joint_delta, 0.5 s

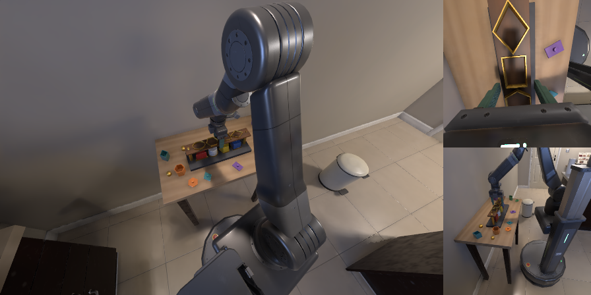R joints -87 39 91 0 50 101, 148 474 940, 0 0 -100, -24 -97 0, 72. Torso joints 485. Base. Head 54 52. Camera -127 63 1519, 35 49 -79, 81 -58 0

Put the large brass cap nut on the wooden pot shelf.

R476478452499572443500 B500500500
